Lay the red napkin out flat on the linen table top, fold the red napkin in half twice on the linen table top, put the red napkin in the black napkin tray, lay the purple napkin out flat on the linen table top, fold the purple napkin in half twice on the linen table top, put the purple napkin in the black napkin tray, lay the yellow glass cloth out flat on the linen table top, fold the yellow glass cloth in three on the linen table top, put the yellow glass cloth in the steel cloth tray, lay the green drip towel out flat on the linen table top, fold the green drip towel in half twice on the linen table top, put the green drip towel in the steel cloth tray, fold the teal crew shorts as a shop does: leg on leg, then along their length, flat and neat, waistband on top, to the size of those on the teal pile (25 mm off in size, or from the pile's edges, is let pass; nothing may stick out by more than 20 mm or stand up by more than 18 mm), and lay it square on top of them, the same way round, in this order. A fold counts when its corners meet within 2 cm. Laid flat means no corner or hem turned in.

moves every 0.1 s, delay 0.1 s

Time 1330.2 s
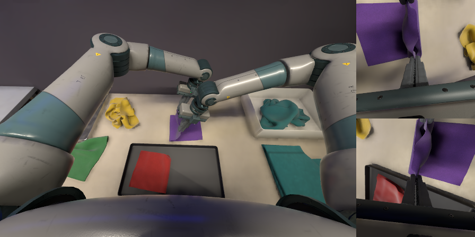C556 R502646333464593498593536506005e606555332 L500647368464593498407464494002e448555346

R529517499500502506500e536513478 L531517498500502506500
R530520499500502506500 L532521498500502507500
R529522499500501506500 L531522499501501506500
R527523499500501506500 L527522500501501505500
R523522500500501505500 L523521500501501505500
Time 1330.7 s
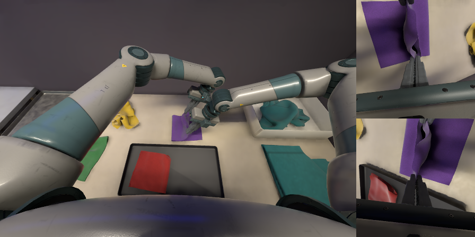C556 R513654334456590498590544504005e619561324 L512654368456590497410456496002e466563342

R519519500500501504500 L520518500501501504500
R514516500500500503500 L516516499500501503500
R510513499500500503500 L511512499501501502500
R506509499 L507509499
R503505499
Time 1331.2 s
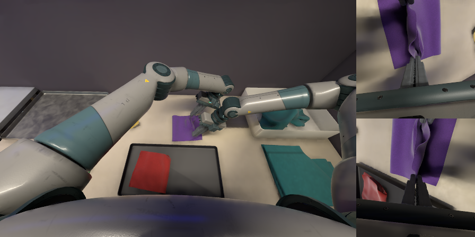C556 R521662334451587498587549503005e627566317 L520662368451587498413451497002e481572336

hold
L499499499500500500500
hold
hold
hold
hold
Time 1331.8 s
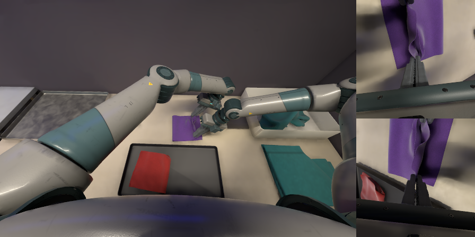C556 R522664334450587498586550503005e629567316 L521664368450587499413450497002e483573334

R500502499 L501502499
R502505499500501500500 L502505500
R504507499 L504508501500501500500
R504507499 L504508502
R503505499
L500503500
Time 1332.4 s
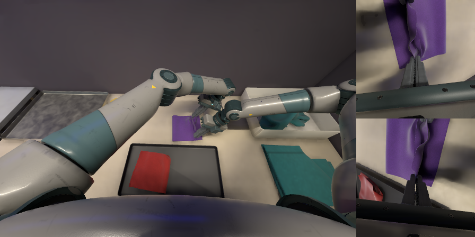C556 R523666334450586499586550502005e629569315 L523666369450587499413450498002e487576332

L499500499
hold
hold
R500497498500501498516 L501496499500500498518
R503494499500501495523 L503494499500500495525e495492505
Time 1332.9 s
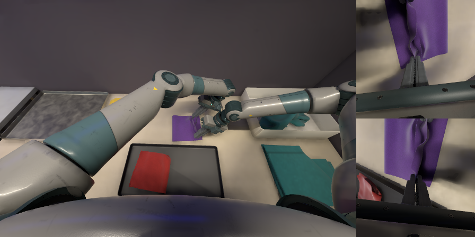C556 R523667334450586499586550502005e629569315 L523667369450587499413450498002e487576332

R509491499501500491500 L510492499500500492500
R517491500501500488500 L516491499500500489500
R523493499501500486500 L523492499500500486500
R526494499500500485500e495480508 L526492499500500484500
R523491499500500484500 L523491499500500483500
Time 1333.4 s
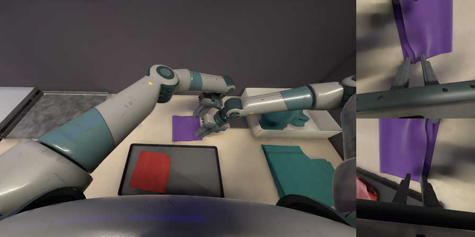C556 R528664334460592500592540502028e629565316 L528665370460592499408460498027e483572335

R518486500500500483500 L517487499501500483504
R511484500500500485500 L510484500501500486500
R506486499500500489500 L505485499500500490497e480489509
R502491499 L502489499500500494500
R501495499500500497500 L501494499
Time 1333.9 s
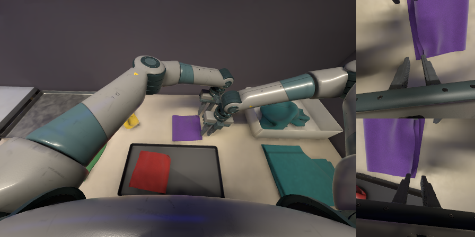C556 R536659334480598500598520502028e624556321 L535660370480598500402480498031e473567340

hold
hold
hold
hold
hold
